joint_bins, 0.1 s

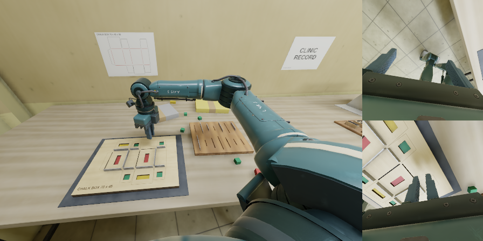R joints 96 36 -94 89 -85 89 13, 510 -166 72, 1 0 -100, 64 -77 0, 15. L joints 75 80 -58 118 -84 107 -124, 360 369 127, 0 0 -100, 30 -96 0, 110. Torso joints 329. Base. Head -34 35. Camera 102 -50 425, 68 -46 -57, -56 -83 0

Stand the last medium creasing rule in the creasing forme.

132 145 127 137 130 130 137 35 131 127 130 127 130 132 129 255 123 128 128 128 128 128
